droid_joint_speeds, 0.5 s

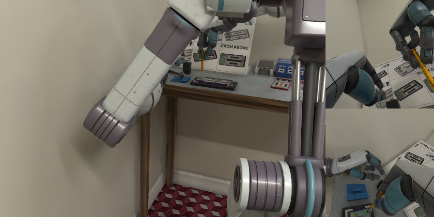R joints 119 15 -109 106 -132 42 -108, 637 248 938, 0 17 -99, 71 69 12, 0, tips 22 47 153, 25 67 155, 9 56 78. L joints 15 34 1 108 23 10 24, 706 349 907, 88 -31 -36, -41 -10 -91, 0, tips 22 -45 154, 25 -71 155, 9 -55 93. Torso joints 459. Base. Camera -817 214 1254, 92 13 -37, 15 -99 3

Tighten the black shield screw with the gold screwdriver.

[-0.08, -0.05, 0.09, 0.07, -0.21, 0.48, 0.48, 1.00, 0.000, 0.000, 0.000, 0.000, 0.000, 0.000, 0.000, 0.000, 0.000, 0.00, 0.00, 0.00, 0.00, 0.00, 0.00, 0.00, 1.00, 0.000, 0.000, 0.000, 0.000, 0.000, 0.000, 0.000, 0.000, 0.000, 0.000, 0.000, 0.000, 0.000]
